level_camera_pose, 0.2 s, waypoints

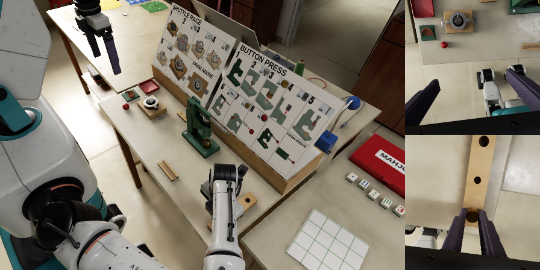R 52 783 328, 0 100 0, 62 0 -78, 23. L -325 490 761, 0 100 0, 67 0 -74, 128. Base. Camera 833, 0 75 66, 100 0 0
R513696332500600500562500422023 L419623440500600500567500426128 B500500500

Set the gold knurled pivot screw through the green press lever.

R513692332500600500562500422000
